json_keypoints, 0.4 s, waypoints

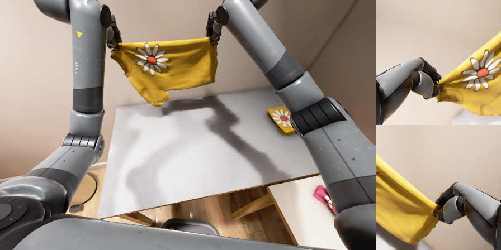R 756 -21 1179, 27 12 -96, 87 40 29, 0, tips 18 41 122, 24 58 125, 6 56 124, -13 52 121. L 652 328 1182, 30 3 -95, -94 -14 -30, 0, tips 18 -41 122, 24 -57 124, 6 -57 124, -13 -52 121. Base. Camera 126 8 1406, 62 7 -78, 11 -99 0
{"right": {"points": [724.2, -36.0, 1293.5, 747.5, -25.5, 1175.9, 764.8, -17.5, 1181.7], "thumb": [17.8, 40.7, 122.4], "index": [24.4, 57.6, 124.9], "middle": [5.6, 56.0, 124.1], "ring": [-13.0, 51.5, 121.3]}, "left": {"points": [615.6, 323.8, 1296.7, 642.1, 326.4, 1179.3, 660.9, 329.3, 1185.3], "thumb": [17.6, -41.4, 121.9], "index": [24.4, -56.8, 124.5], "middle": [5.6, -56.8, 124.1], "ring": [-13.0, -51.8, 121.4]}, "base": [0.0, 0.0, 0.000]}

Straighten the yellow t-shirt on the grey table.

{"right": {"points": [763.9, -78.4, 1269.5, 799.0, -62.0, 1155.5, 815.7, -54.3, 1163.5], "thumb": [18.7, 52.3, 118.2], "index": [23.4, 48.4, 121.7], "middle": [5.6, 52.3, 122.2], "ring": [-13.0, 50.5, 121.3]}, "left": {"points": [667.0, 288.5, 1277.9, 693.6, 291.1, 1160.5, 712.4, 294.0, 1166.5], "thumb": [18.6, -51.3, 117.9], "index": [23.4, -48.0, 121.3], "middle": [5.6, -53.2, 122.4], "ring": [-13.1, -51.7, 121.4]}}
